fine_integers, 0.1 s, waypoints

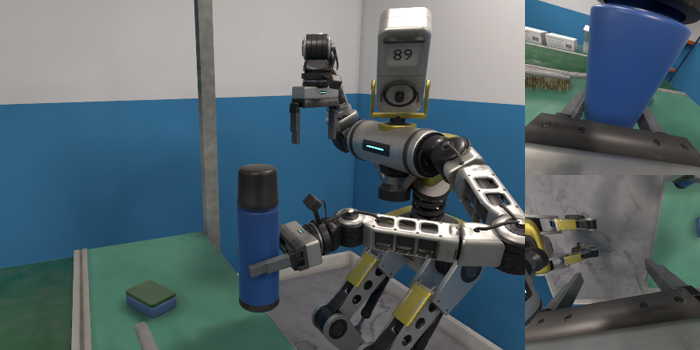R 338 50 322, 0 0 -100, 97 22 0, 110. L 600 275 141, 98 -9 -18, -9 -100 0, 73. Camera 854 935 476, -38 -89 -24, -92 39 -1
33755,4991,32173,19556,24579,18,11000,60028,27472,14110,23660,-1018,19724,7252

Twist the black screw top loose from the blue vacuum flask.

33782,5006,32151,19622,24523,13,11000,60003,27552,14152,23640,-1032,19732,6240
